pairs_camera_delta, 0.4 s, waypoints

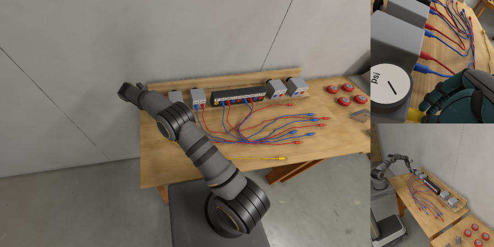R -132 -51 823, -5 32 95, 97 25 -3, 1, tips 8 33 104, 20 46 105, 6 49 106. Base. Head -9 55. Camera 1553, 0 -58 -82

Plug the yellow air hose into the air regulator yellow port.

position x=+4 y=-2 z=-9 rotation rx=-0.1 ry=+0.1 rz=-0.1 grip=+23 thumb thumb_x=+5 thumb_y=-13 thumb_z=+1 index index_x=+0 index_y=+10 index_z=+0 middle middle_x=+0 middle_y=+8 middle_z=-1 | base forward=+0 left=+0 turn_left=+0.0 | head pan=+0.1 tilt=+0.0
